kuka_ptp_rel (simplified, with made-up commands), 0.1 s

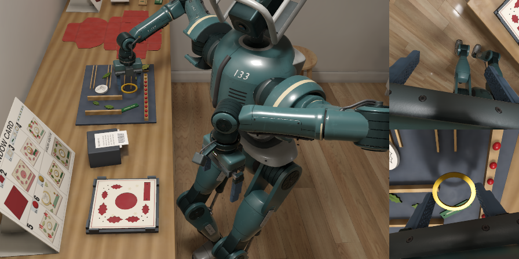R joints 85 116 -110 113 -98 66 -76, 204 -542 70, 1 0 -100, -96 26 -1, 69. L joints -19 123 34 129 -58 79 -129, 323 263 310, 0 0 -100, 0 -100 0, 110. Torso joints 423. Base. Camera 784 812 1084, -43 -63 -65, -84 53 4

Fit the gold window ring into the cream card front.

R: PTP_REL {A1 -0.44, A2 -2.15, A3 1.97, A4 3.21, A5 -0.33, A6 2.04, A7 3.48}
R: GRIP(58.8)
